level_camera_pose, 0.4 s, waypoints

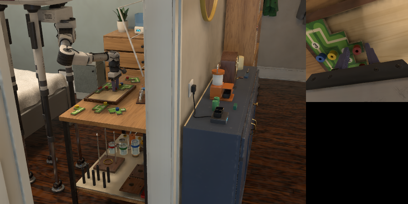R -267 806 2208, 0 100 0, -35 0 -94, 42. Base. Camera 820, -1 38 92, 100 1 0
R433701802500600500465500406042 B500500500

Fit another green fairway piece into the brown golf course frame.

R433693802500600500463500407042
